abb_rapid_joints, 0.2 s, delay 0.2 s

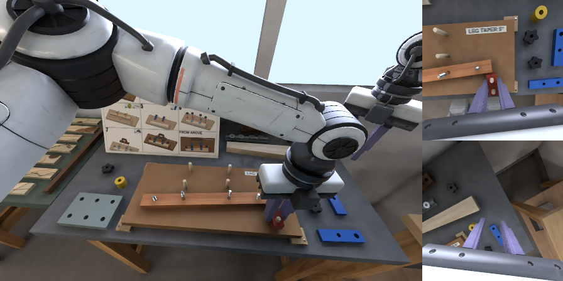R joints 125 57 -124 91 -72 86 -112, 483 -367 112, 0 0 -100, -64 -77 0, 41. L joints 112 -15 -106 86 115 -71 96, 323 -146 48, 0 0 -100, 5 -100 0, 23. Torso joints 325. Base. Camera 153 3 440, 74 3 -67, 3 -100 0
T_ROB_R: MoveAbsJ [124.9,56.5,-124.2,90.8,-71.7,85.8,-112.0], vmax, fine, tool0;
T_ROB_R: g_MoveTo 41.2;
T_ROB_L: MoveAbsJ [112.3,-15.2,-105.9,85.8,114.5,-71.3,96.5], vmax, fine, tool0;
T_ROB_L: g_MoveTo 23.0;
Set_torso [324.7];
Set_base [0.0,0.0,0.0];

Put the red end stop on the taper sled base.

T_ROB_R: MoveAbsJ [124.9,56.5,-124.2,90.7,-71.6,85.8,-112.1], vmax, fine, tool0;
T_ROB_L: MoveAbsJ [111.3,-15.5,-106.8,85.9,113.6,-70.4,96.8], vmax, fine, tool0;
T_ROB_L: g_MoveTo 38.0;
